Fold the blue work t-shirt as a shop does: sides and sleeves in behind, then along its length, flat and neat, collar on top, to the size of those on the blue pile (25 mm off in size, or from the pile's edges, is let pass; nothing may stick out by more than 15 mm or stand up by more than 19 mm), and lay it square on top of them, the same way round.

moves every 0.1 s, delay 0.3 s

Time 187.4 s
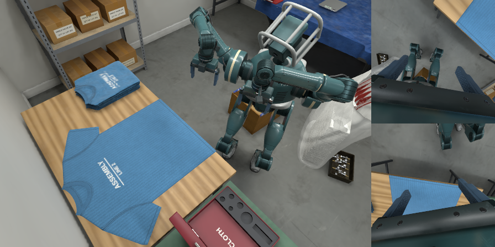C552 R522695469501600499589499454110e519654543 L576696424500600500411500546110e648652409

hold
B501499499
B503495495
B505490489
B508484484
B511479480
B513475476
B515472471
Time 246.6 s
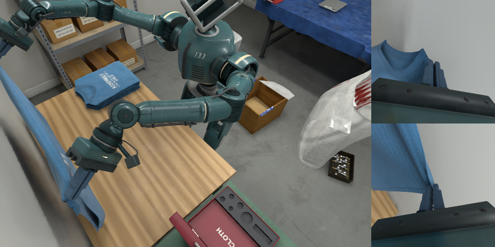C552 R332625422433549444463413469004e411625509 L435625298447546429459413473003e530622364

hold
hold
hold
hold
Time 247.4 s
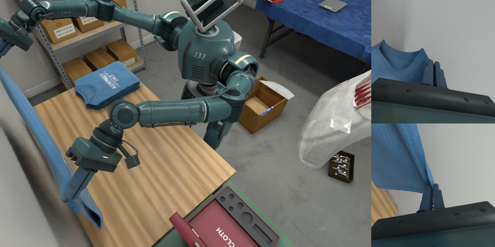C552 R332625422433549444463413469004e411625509 L435625298447546429459413473003e530622364

hold
hold
hold
hold
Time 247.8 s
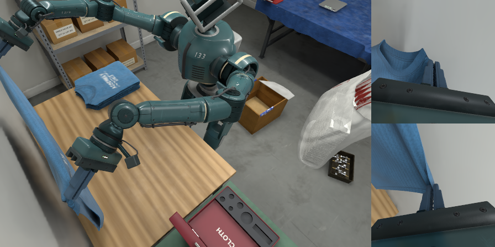C552 R332625422433549444463413469004e411625510 L435625298447546429459413473003e530622364

hold
hold
hold
hold
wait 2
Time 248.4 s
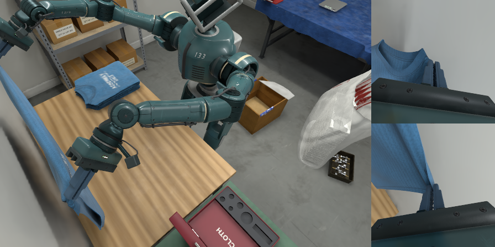C552 R332625422433549444463413469004e411625510 L435625298447546429459413473003e530622364

R501502501 L502502501
R506513506500500499500 L507513505501500500500
R512524513501500498500 L515523510502499499500
R522526522504500496500 L525525518504500496500
R530523529506500494500 L532522526505500494500
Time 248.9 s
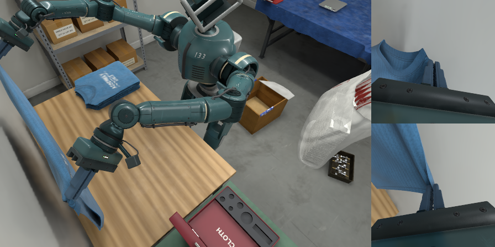C552 R333626422433549444463413469004e411625510 L436626299447546429459413473003e531622364

R534521532506500493500 L536520529506500493500
R534522531506500493500e504502535 L536521528506500493500e533499497
R531526528506500494500 L532525525506500493500
R529529525506500494500 L530529524506499494500
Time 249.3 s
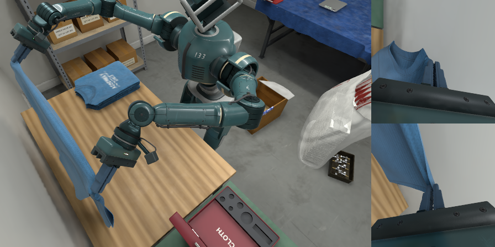C552 R343637432436556447457417464004e410628524 L447637308450553432454417469003e544624359

R526532523505500495500 L527532522505499495500
R525533523504500496500 L526533521504500496500
R525534523503500496500 L525534521503500496500
R525534522503500496500 L526534520503499496500
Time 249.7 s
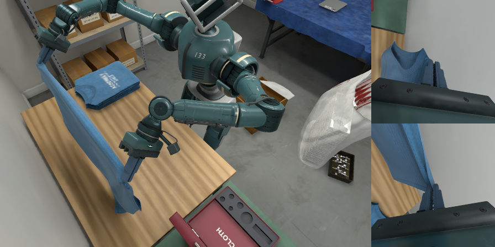C552 R357648443442565451450424458004e411631538 L461648319456563436447424462003e557625358

R524535521504500496500 L526535520503499496500
R524535521504500496500 L525534520503500496500
R524534522504500497500 L525534520504500496500e519511501
R525535523503500497500 L526534520504500496500e519511502
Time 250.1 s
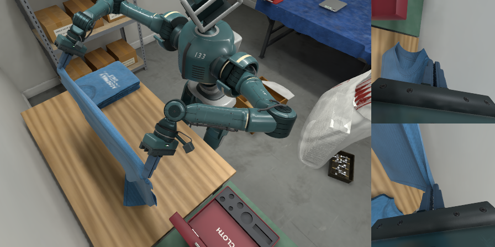C552 R368663452445570454446429455004e414638549 L472662328459568439443429459003e567631356

R525534522503500496500 L526534521503500496500e519513502
R524534521503501496500 L525535521503499496500e517513502
R524534521504501496500 L525535520503499497500
R524534522504500497500 L525534520503500497500
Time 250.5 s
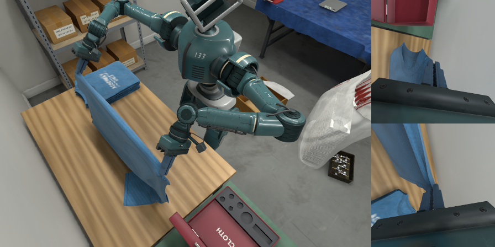C552 R379677462449574457443433452004e417644558 L483677337462572442439434456003e576636357

R524534522503500497500 L525534521503500496500
R523531520503500497500 L523531519503500496500
R514519512 L515520512
R505507504501500499500
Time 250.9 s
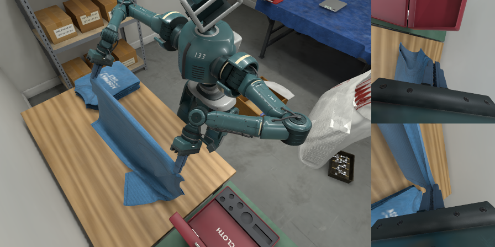C552 R389692471453579461439438450004e422650566 L494692346466576445437438453003e584643358

hold
hold
hold
hold
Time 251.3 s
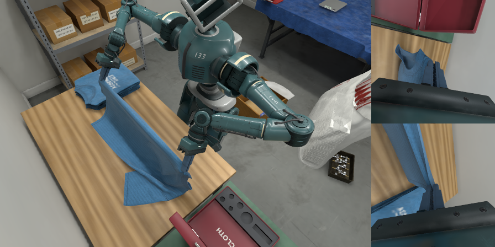C552 R395699475454581462438441449004e426654571 L499699351468578447435441452003e588647359

hold
hold
hold
hold
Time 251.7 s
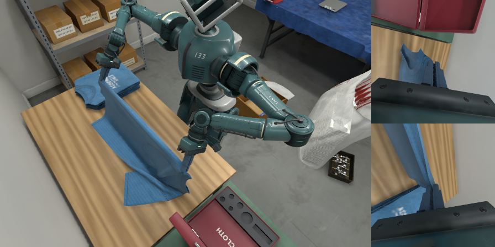C552 R395699475455581462438441449004e426654571 L499699350468578447435441452003e588647359

hold
hold
hold
hold
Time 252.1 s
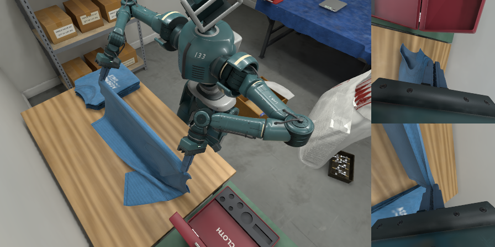C552 R395699475455581462438441449004e426654571 L499699350468578447435441452003e588647359

hold
hold
hold
hold
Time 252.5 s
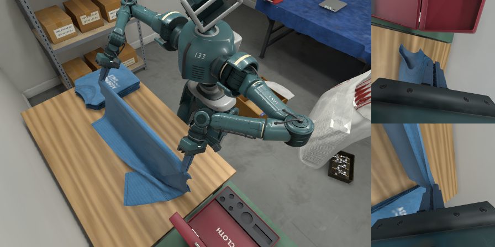C552 R395699475455581462438441449004e426654571 L499699350468578447435441452003e588647359

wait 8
Le500509499
L500501500e500513499
Le501513499
hold
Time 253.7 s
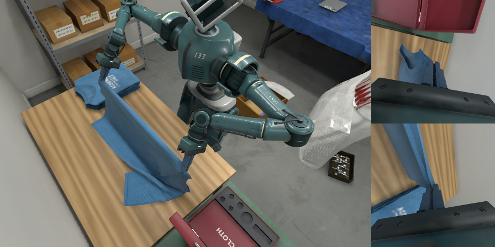C552 R395699475455581462438441449004e426654571 L499699350468578447435441452003e588647359

Le500509499
Le499513499
L501501500501499500500e500512500
Re500499500 Le500510500
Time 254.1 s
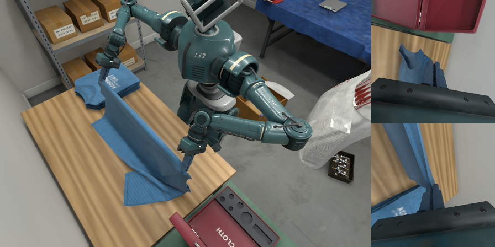C552 R395699475455581462438441449004e426653571 L499699350468578447435441452003e588652359

Le498511501
L500500500e500509500
Le498511501
Le499514501
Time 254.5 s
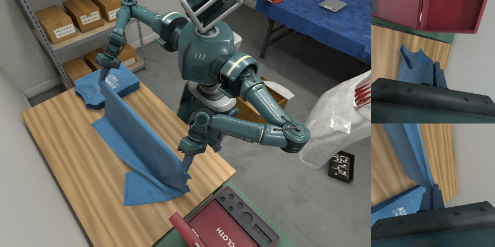C552 R395699475455581462438441449004e426654571 L499699350468579447435441452003e588657359

L501501500
Le499512501
Le498516501
Le499516501
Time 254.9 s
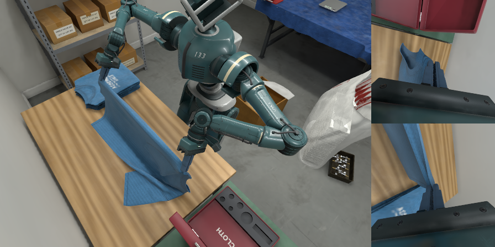C552 R394699475454581462438441449004e426653571 L499699350468579447435441452003e588662359

Le498516502
L501500500e497518503
Le497520503
Le495523504
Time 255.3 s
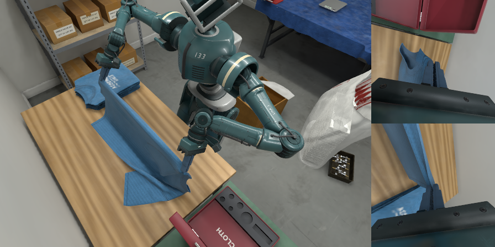C552 R395699475455581462438441449004e426654571 L499699350468578447435441452003e587667359

L501501499e493526506
L501501499501499499500e492527506
Le489529507
R504504504503500497500 L504504503503500497500e493519505
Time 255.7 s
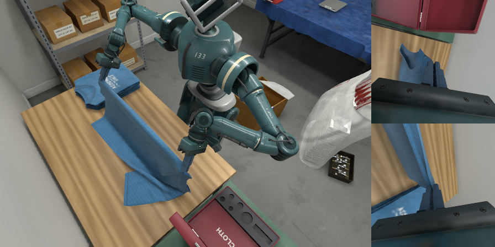C552 R395699475455581462438441449004e426654571 L498699351468578447435441453003e586676361

R511510511507499492500 L511510509508500493500
R515514515510499489500 L516514514513500491500
R517516516511500487500 L518515516514501491500
R518517516511500488500 L519517516514501491500
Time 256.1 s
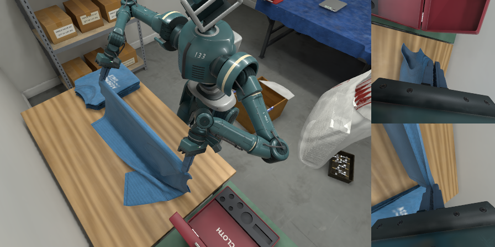C552 R395700475456582463437443448004e426653571 L499700351470580448434443451003e583686364

R519518516510500489500 L519519516513501491500
R519520516510500489500 L519520516513500491500
R519521517510500489500 L519520516512500491500
R521525518509500490500 L521525518512500491500
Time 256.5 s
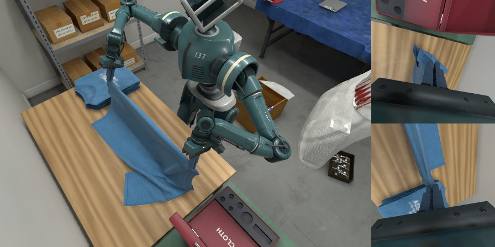C552 R402706482472593476429463440004e426653570 L507706357481592465427463443003e585685364

R524533521508500491500 L525534521511500492500
R527538523508500491500 L528539523510499493500
R528539524508500491500 L529540524509499493500
R526535522506500493500 L526536522507500494500e520489509
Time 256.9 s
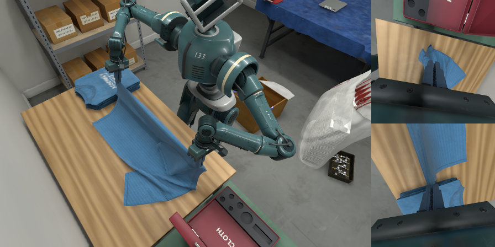C552 R411716489487599489425483437003e426654570 L515715364493598482423483438003e590684366

R522528519 L523528519e518484507
R520522518501501499500 L521522517
R519521517 L520521517
R518522516499500501500 L519522515499500501500
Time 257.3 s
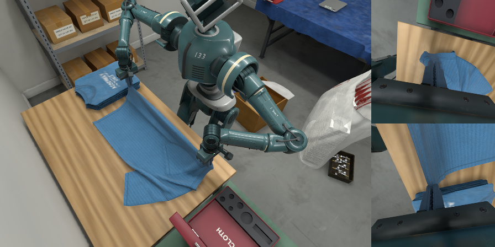C552 R423732499499600499423499436003e427656572 L527732374503600495423499437003e600680370

R517524515498500503500 L518525514496500503500
R516525514496500505500 L517526515495500504500
R516526514495500506500 L516526515496500505500
R515525513496500505500 L515525514496500505500
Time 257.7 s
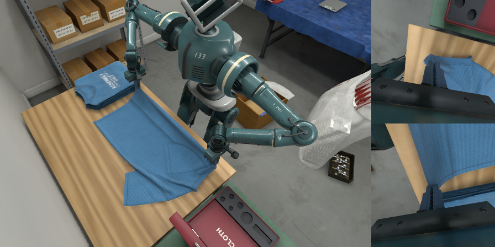C552 R432742506500600499423499436003e432658576 L536742381503600495423500437003e605668371

R514523510497501504500 L513523512496500505500
R512521509497501504500 L512521511497500504500
R511520509497500503500 L512521511497500503500
R508515507498500502500 L509516509498500502500
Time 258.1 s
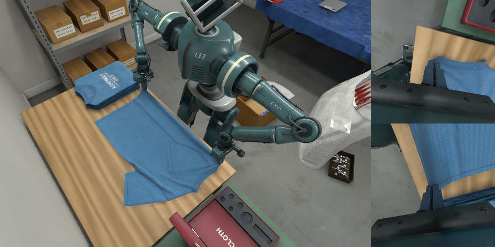C552 R439753512492599493424490436003e436658579 L543753388496599489423490437003e604660369

R504507503 L505507504499500501500
hold
hold
hold
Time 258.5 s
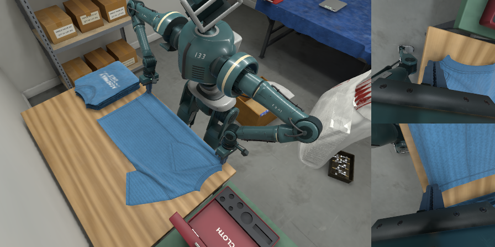C552 R444761516488599489424484437003e433659577 L547761392491598485424483438003e609666374

hold
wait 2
R501498501500500500516 L502501501501500499517
R501497501500500500528 L502500501501500499529e502499501
R502498501501500499500 L503499501502500498500e500498500
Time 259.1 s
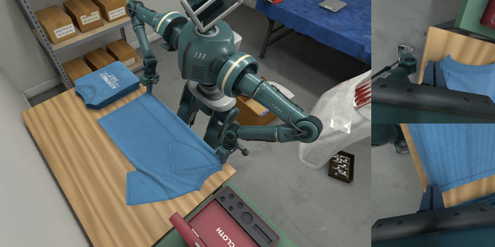C552 R444762516487599489424484437003e432659576 L547761392490598484424482438003e609666374

R501499502502500497522 L502497500503500497528
R498496505504500495500 L503495498504500495500
R497492507506500494500 L505492496506500494500
R497487508507500493500 L507487495508500492500
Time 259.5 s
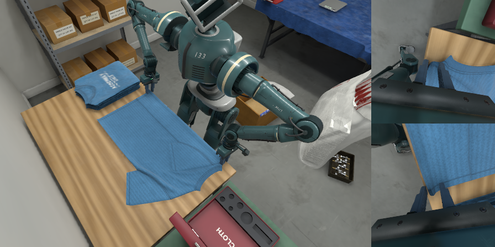C552 R445761516489599490424485437033e433659577 L548761393492599486423485437028e609665374

R495483507507499492500 L507483493509500490500e468461477
R491478502507499492500 L502477490508500490500e470459482
R490476498506500492500 L497475488507500492500
R494485497504500495500 L496484492505500495500
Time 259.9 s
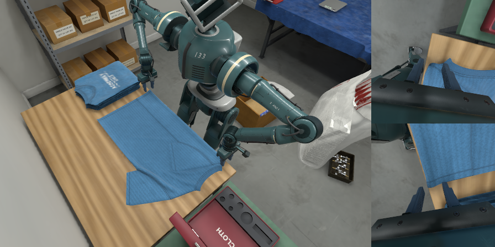C552 R444757519498600499423498436042e436657580 L551757391503600496423500437042e602656367

R498495499
hold
hold
L500500500
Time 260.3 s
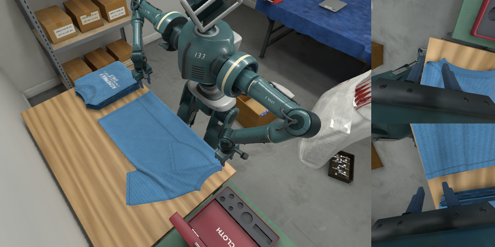C552 R440749519507600506424509436042e438657581 L550749387513599504423513437042e591641361

hold
Le505504502
Le517513507
Le521519510
Le520518510
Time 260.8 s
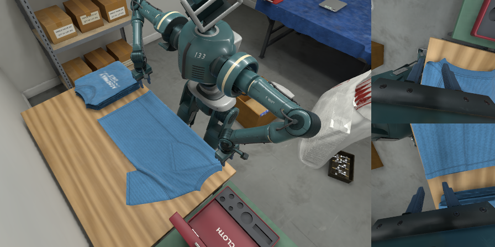C552 R440749519507600506424509436042e438657581 L551749387513599504423513437042e591641361

L501500500e514513508
Le511511507
hold
Re500501500 Le506508504
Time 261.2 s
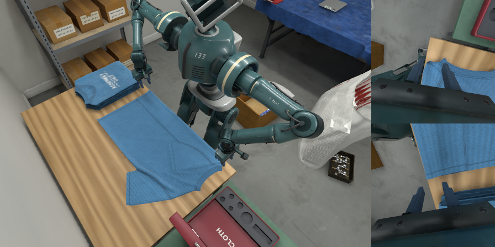C552 R440749519507600506424509436042e438657581 L551749387513599504423513437042e598648365

L500500500
Le504508503
Le504507503
Re499500500 Le504506503
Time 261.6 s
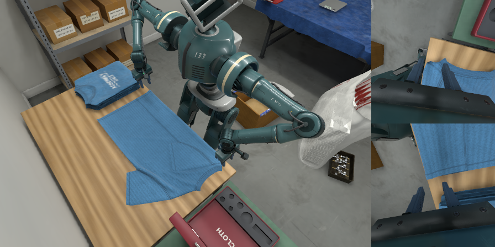C552 R440749519507600506424509436042e438657581 L551749387513599504423513437042e602651367

hold
hold
Le503504501
Re498498500
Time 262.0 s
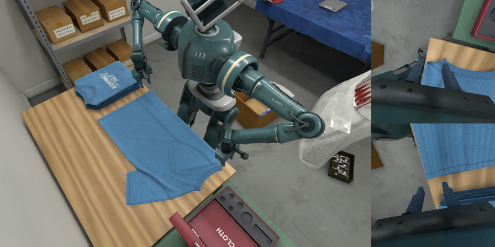C552 R440749519507600506424509436042e438657581 L551749387514599504423513437042e603653368

L499499500500501500500
Re498497499 Le502504502
hold
hold
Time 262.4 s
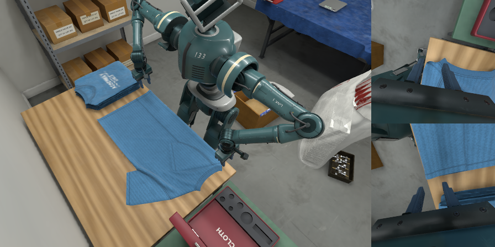C552 R440749519507600506424509436042e438657581 L551749387513599504423512437042e604654369

hold
hold
hold
L500500499
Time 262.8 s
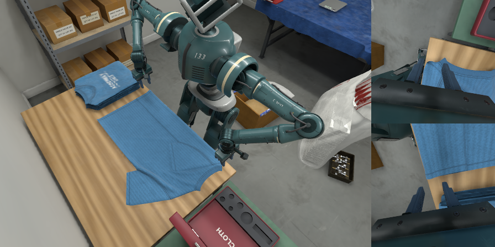C552 R440749519507600506424509436042e438656581 L551749387514599504423513438042e605655369

R496499496 L495499496499501500500
R485494485499500501500 L481494488497503501500
R474490475498500502500 L467489481496504502500e487519490
R470489470498500502500 L461488478495505502500e480519486
R469489469498500502500 L461488478495506502500e474511483
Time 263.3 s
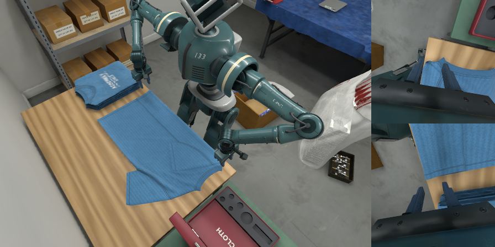C552 R439748518507600506423509436042e437656580 L549748386513599503422512438042e605656369

R470488470498500503500 L460487477495506502500e472508483
R470488470498500503500 L458486476495506502500e470506483
R470488470498500502500 L460487477495506502500e471507486
R471489471498500502500 L461488478495506502500
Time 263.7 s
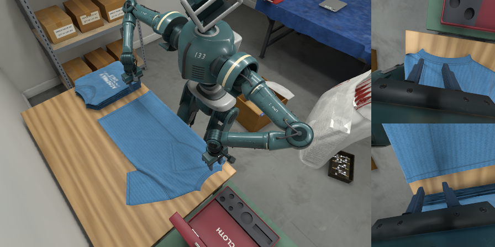C552 R426743505504600503423505436042e429658573 L533744377510599495417506444042e597663364

R475490476e484496479 L459490482494506500500
R479492480 L457492485494506499500
R481493481 L456493486494506498500
R482494481 L456493486494506498500
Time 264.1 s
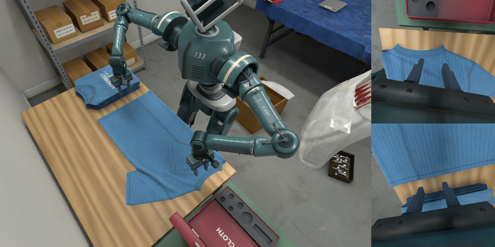C552 R413739492500600500423500436042e421658564 L516738368507599487413500451042e584666358

R481493481 L456493487494507498500
R481493481 L456493486494507498500
R481492481 L456493486493506498500
R481492481 L457493487493506499500
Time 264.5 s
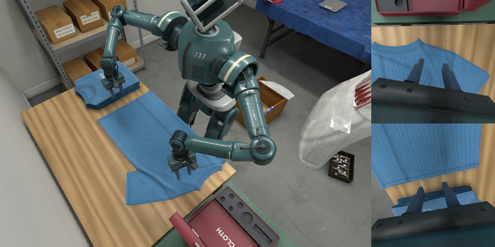C552 R404736484500600500423500436042e415657556 L497735361509597478408499460042e565670354

R481493481 L457492486494507499500
R481493481 L457493486494507498500
R481493481 L456493486494507498500
R482493481e493495480 L456493487494507498500
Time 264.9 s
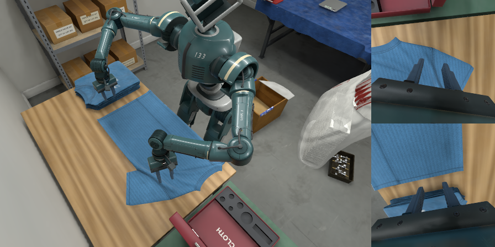C552 R396732476500600500423500436042e411657548 L478732356509594468405498469042e546671354

R482493481 L456492486494507499500
R481493481 L456493486494507499500
R481493481 L456493486494506498500
R484494483 L461494488494506498500
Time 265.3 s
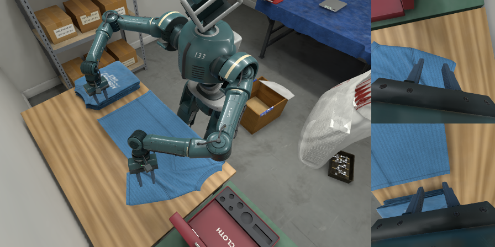C552 R388729468500600500423500436042e408656539 L458729350508591459402499479042e529669358

R491496491 L478497493
L494499498
R500499500
hold
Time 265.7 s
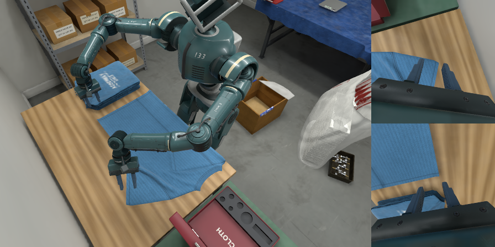C552 R380727460500600500423500436042e406655530 L441726344507587451401501488042e512667367

hold
hold
L500501500
hold
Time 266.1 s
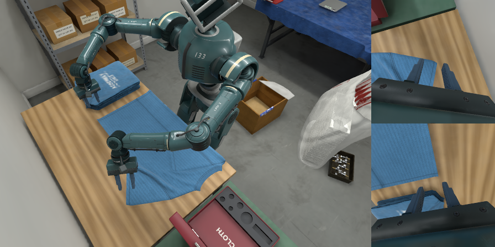C552 R380726460500600500423500436042e406655529 L441726344506587450401500488042e511667368

L499501500
hold
hold
hold
R500504500 L500503500
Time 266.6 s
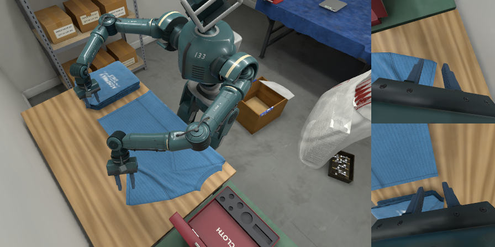C552 R380726460500600500423500436042e406655529 L440727344506587450401500488042e511667368

R500511500e500509500 L500510500e501509499
R500519500e500518500 L500519500e501519499
R500524500e500523500 L500525499e501524500
R500525500e500523500 L500526499e500523500
R500524500e500522500 L500524500e500522500
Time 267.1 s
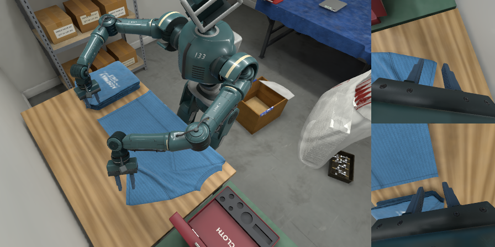C552 R380729460500600500423500436042e406656529 L440729344506587450401500488042e511669368

R500520500e500521501 L500519501e501521499
R500513499e500518501 L500512500e501517499
R500505500 L500505500
hold
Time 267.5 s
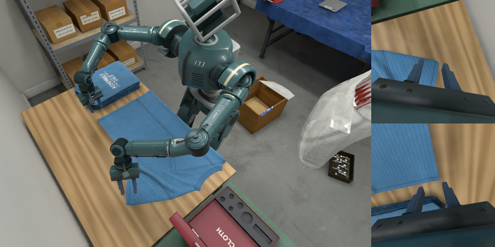C552 R380740460500600500423500436042e406666529 L441740344506587450401500488042e511679368

hold
hold
hold
R501514503 L500512496
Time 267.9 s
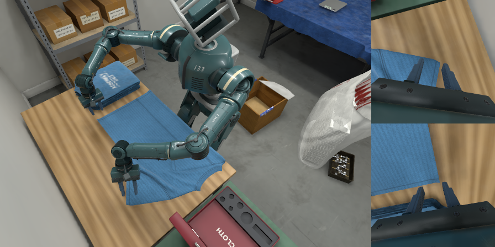C552 R380743460500600500423500436042e406671529 L440743344506587450401500488042e511683368

R502527506500499499500 L499524493
R502532507 L499530491
R502531506 L498529493
R502529504 L500528495
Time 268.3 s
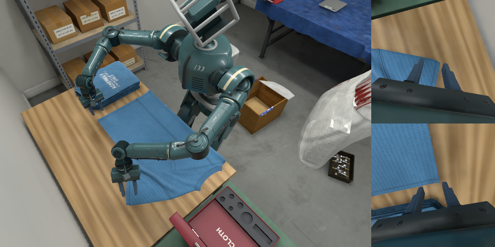C552 R380745461500600500423500436042e406672529 L440744343506587450401500488042e511684368

R500526501 L500525499
R499516500 L500516500
hold
L500500500500500501500
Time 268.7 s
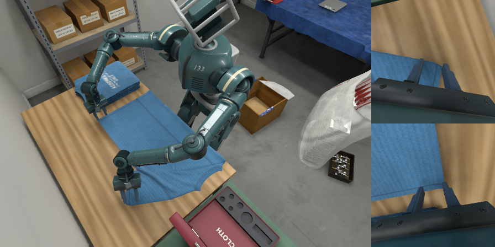C552 R381758463501600500424501436042e406677529 L440757340506587450401501488042e509690371

hold
hold
hold
R500501500 L500501500
